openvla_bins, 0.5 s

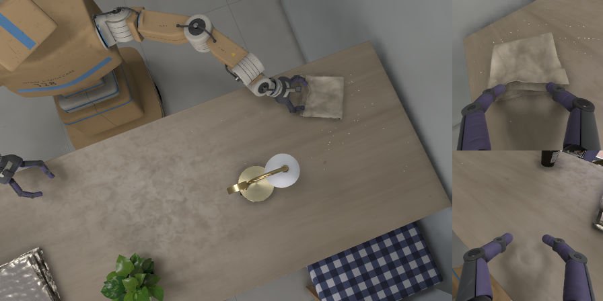R -592 110 1097, 62 47 63, -51 85 -14, 50, tips 0 -33 146, 0 33 146. L 276 -194 1213, 75 8 66, -11 99 1, 70, tips 0 40 146, 0 -47 147. Camera 1937, 0 -17 -99

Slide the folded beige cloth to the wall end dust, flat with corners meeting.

128 128 128 128 128 128 101 128 128 128 128 128 128 128 128 128 128 128 128 143 128 128 128 128 128 128
